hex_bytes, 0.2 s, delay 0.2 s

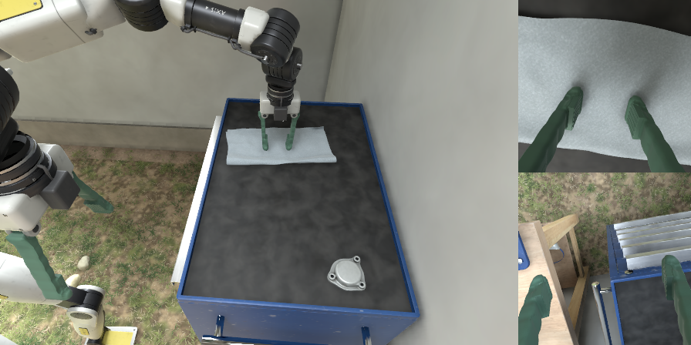R -263 402 221, 0 100 0, 7 0 100, 124. L 52 581 645, 0 100 0, 100 0 2, 50. Camera 599, 0 74 67, 100 0 0

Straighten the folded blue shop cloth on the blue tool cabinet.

8008008008008008000008008018008127F77FEAE0
